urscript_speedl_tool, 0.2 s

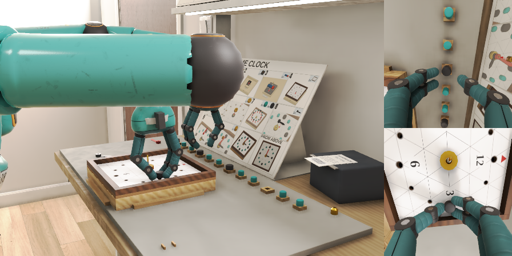R -73 276 805, 6 100 4, 89 -7 46, 9, tips 0 -13 145, 12 13 146, -12 13 146. L 26 283 1072, -6 100 -4, 89 7 46, 30, tips 0 24 146, 12 -23 146, -12 -23 146. Base. Camera 337, 0 22 97, 100 1 0

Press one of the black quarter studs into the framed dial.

speedl(in_tool([-0.009, 0.016, 0.001, 0.14, 0.02, 0.00]), a=5) # right
rq_move(255) # right
set_thumb([0.000, 0.000, 0.000]) # right
set_index([0.000, 0.000, 0.000]) # right
set_middle([0.000, 0.000, 0.000]) # right
speedl(in_tool([0.000, 0.000, 0.000, 0.00, 0.00, 0.00]), a=5) # left
rq_move(193) # left
set_thumb([0.000, 0.000, 0.000]) # left
set_index([0.000, 0.000, 0.000]) # left
set_middle([0.000, 0.000, 0.000]) # left
set_base([0.000, 0.000, 0.00])
